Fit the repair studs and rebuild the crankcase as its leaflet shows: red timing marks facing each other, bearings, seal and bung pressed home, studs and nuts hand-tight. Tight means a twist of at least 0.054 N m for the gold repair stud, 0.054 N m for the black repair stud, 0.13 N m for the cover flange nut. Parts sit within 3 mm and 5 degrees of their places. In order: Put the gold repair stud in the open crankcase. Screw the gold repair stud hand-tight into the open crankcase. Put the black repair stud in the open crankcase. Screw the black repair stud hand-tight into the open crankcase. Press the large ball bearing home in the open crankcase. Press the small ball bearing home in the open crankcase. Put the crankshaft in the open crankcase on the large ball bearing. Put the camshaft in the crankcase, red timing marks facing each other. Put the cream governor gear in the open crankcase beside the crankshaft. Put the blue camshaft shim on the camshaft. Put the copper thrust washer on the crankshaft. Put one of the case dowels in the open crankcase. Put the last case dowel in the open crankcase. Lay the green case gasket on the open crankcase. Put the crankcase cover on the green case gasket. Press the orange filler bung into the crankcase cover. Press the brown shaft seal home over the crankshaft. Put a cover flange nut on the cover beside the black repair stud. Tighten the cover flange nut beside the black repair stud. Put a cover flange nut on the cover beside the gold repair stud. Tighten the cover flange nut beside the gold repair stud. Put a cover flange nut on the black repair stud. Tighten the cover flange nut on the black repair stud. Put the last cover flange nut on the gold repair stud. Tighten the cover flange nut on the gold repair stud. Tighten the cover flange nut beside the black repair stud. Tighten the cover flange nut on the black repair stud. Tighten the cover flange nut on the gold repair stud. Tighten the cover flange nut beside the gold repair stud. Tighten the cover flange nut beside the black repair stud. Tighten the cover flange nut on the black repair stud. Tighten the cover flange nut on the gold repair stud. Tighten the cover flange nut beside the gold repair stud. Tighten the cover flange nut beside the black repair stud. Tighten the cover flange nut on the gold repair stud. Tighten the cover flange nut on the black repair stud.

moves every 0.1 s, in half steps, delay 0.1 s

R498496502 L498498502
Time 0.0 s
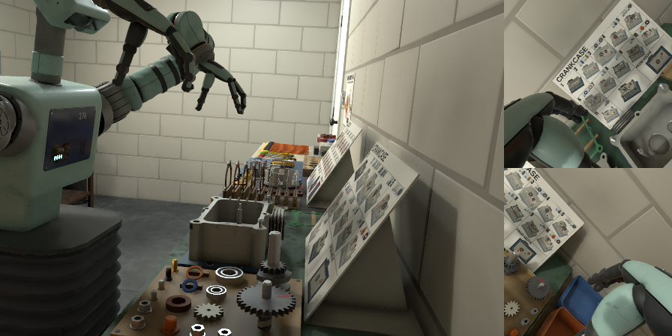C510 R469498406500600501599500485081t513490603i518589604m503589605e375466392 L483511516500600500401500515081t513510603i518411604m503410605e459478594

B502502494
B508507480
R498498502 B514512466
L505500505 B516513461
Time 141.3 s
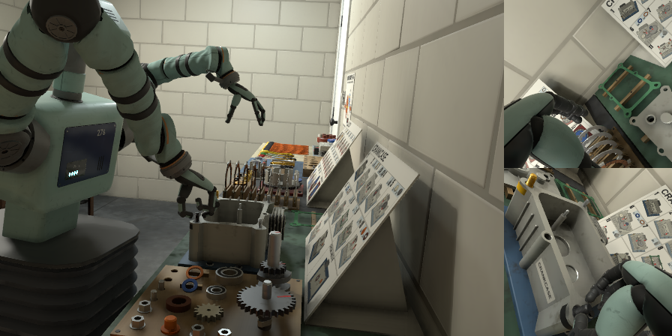C510 R478567476499600500587501548009t514524591i515554592m505537559e435474414 L496524588500600500401500511081t513510603i518411604m503410605e411496630

R502494506504398498500e503448608
R502490504504394498500m500500501e520490563
R494496498498390502500e536532506
R496500494498388502500t500502499e549558477
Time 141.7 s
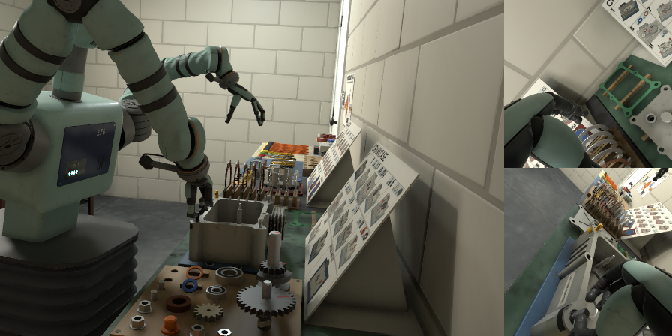C510 R478567478501600501526499597010t515523591i515554592m505537562e435467428 L496524589500600500401500511081t513510603i518411604m503410605e411496630

R498500494498388502500t500503499e555572476
R498500496498390500500
R498498500498424500500t500501500
R498496504500470500500
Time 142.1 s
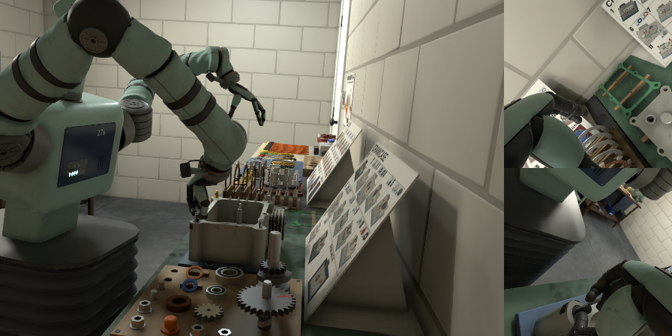C510 R477567476500600500444500583008t515525590i515554592m505537562e445480425 L496524588500600500401500511081t513510603i518411604m503410605e411496630

R496496500500494500500
hold
R498498498
hold
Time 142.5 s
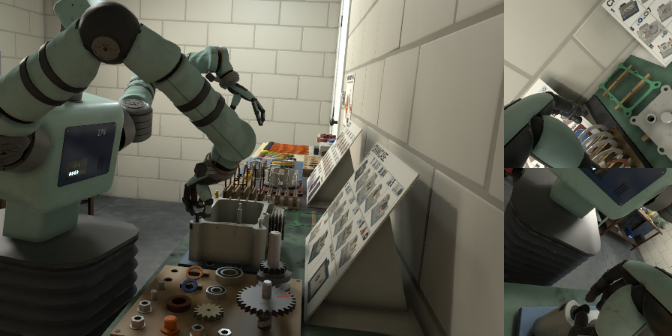C510 R477567477500600499433501574008t515525591i515554592m505537562e447481426 L496524589500600500401500511081t513510603i518411604m503410605e411496630

Rt500503500i501495500
Rt500504500i501494500
hold
Rt500498500i501494500
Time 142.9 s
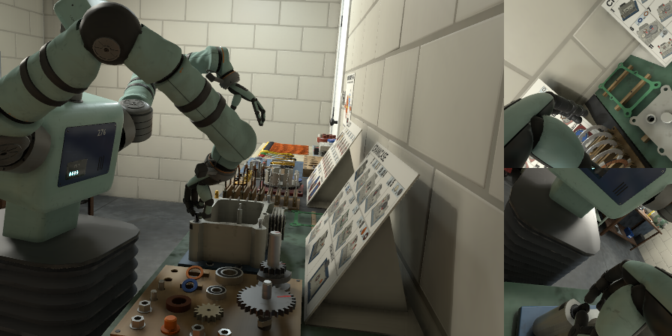C510 R477567477500600499433500575005t515527591i515551592m505537562e447481427 L496524589500600500401500511081t513510603i518411604m503410605e411496630

Ri500494499
Ri500494499
Rt500503499i500498498
Rt501507497i501496496m500500498
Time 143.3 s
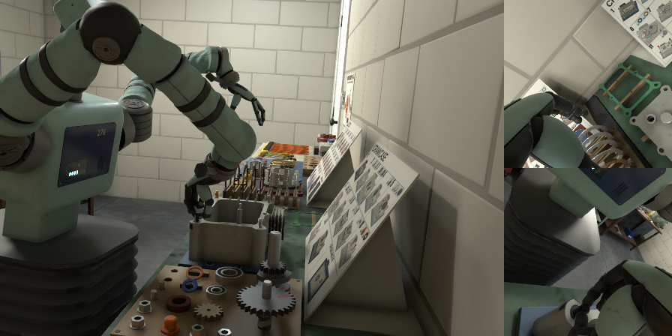C510 R477567477500600499433500575003t515525591i516545592m505537562e447481427 L496524589500600500401500511081t513510603i518411604m503410605e411496630

Rt501510495i502493494m500500497
Rt501509496
R498496498500514500500t501509496i501491495m500500497
R498496496500556500500m500500497
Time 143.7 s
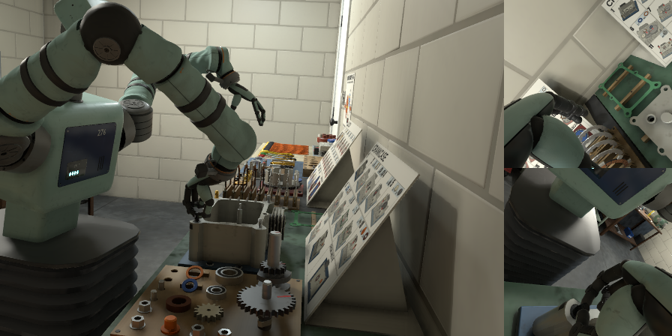C510 R477567477500600499433500575001t515528590i518545591m505537560e447481427 L496524589500600500401500511081t513510603i518411604m503410605e411496630

R498496496500594500500
R498496496500610500500m500500497
R498496496502612500500
R498496496502612498500
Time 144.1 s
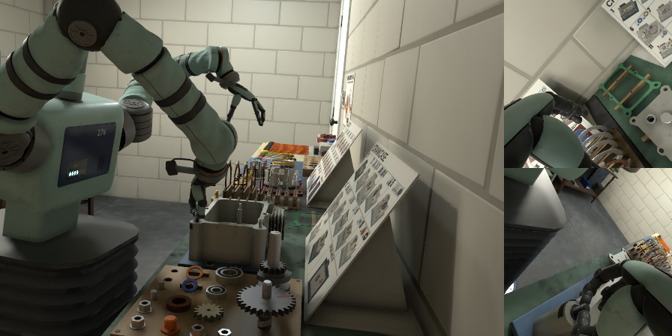C510 R478567477499600499488501599000t513528590i519545591m505537556e440475420 L496524589500600500401500511081t513510603i518411604m503410605e411496630

R498496496500612500500t504509496m500500498
R496496496500612500500
R496498496498612500500
R496498498500612500500m500501499e505484546
